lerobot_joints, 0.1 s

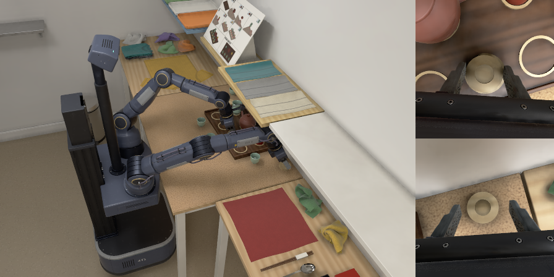R joints 12 53 18 38 -41 59 11, 755 -346 849, 52 -10 -85, -17 -98 0, 76. L joints -29 50 5 62 -28 60 21, 602 -60 841, 32 -12 -94, -34 -94 0, 59. Torso joints 314. Base. Camera -40 -1308 1993, 28 70 -65, 94 -34 3
{"right_j1.pos": 11.6, "right_j2.pos": 52.7, "right_j3.pos": 18.5, "right_j4.pos": 38.3, "right_j5.pos": -40.9, "right_j6.pos": 58.6, "right_j7.pos": 11.3, "right_grip.pos": 69, "left_j1.pos": -28.8, "left_j2.pos": 50.3, "left_j3.pos": 4.9, "left_j4.pos": 62.4, "left_j5.pos": -28.2, "left_j6.pos": 60.3, "left_j7.pos": 21.1, "left_grip.pos": 53, "t1.pos": 314.1, "forward.pos": 0.0, "left.pos": 0.0, "turn_left.pos": 0.0}

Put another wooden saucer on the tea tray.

{"right_j1.pos": 11.6, "right_j2.pos": 53.1, "right_j3.pos": 18.4, "right_j4.pos": 38.2, "right_j5.pos": -41.0, "right_j6.pos": 58.3, "right_j7.pos": 11.3, "right_grip.pos": 69, "left_j1.pos": -28.9, "left_j2.pos": 50.2, "left_j3.pos": 4.8, "left_j4.pos": 62.7, "left_j5.pos": -28.2, "left_j6.pos": 60.2, "left_j7.pos": 21.3, "left_grip.pos": 49, "t1.pos": 314.1, "forward.pos": 0.0, "left.pos": 0.0, "turn_left.pos": 0.0}
